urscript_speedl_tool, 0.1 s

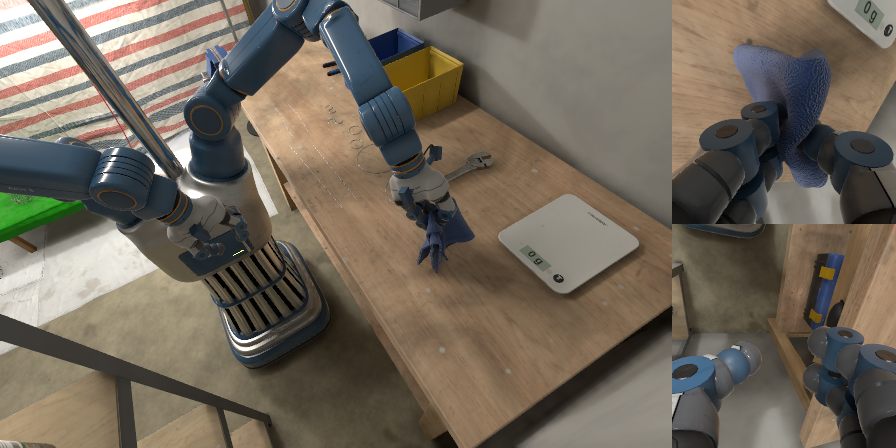R -294 496 359, 26 95 14, 79 -30 53, 30, tips 0 -27 116, 15 25 117, -15 25 117. L 112 510 381, 36 90 -24, 74 -43 -51, 2, tips 0 17 117, 16 -7 119, -14 -8 119. Camera 642, -12 80 59, 99 14 0

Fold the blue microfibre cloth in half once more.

speedl(in_tool([0.000, 0.000, 0.000, 0.00, 0.00, 0.00]), a=5) # right
rq_move(188) # right
set_thumb([0.000, 0.000, 0.000]) # right
set_index([0.000, 0.000, 0.000]) # right
set_middle([0.000, 0.000, 0.000]) # right
speedl(in_tool([0.018, 0.027, 0.036, -0.65, 0.01, -0.03]), a=5) # left
rq_move(255) # left
set_thumb([0.000, 0.000, 0.000]) # left
set_index([0.000, 0.000, 0.000]) # left
set_middle([0.000, 0.000, 0.000]) # left
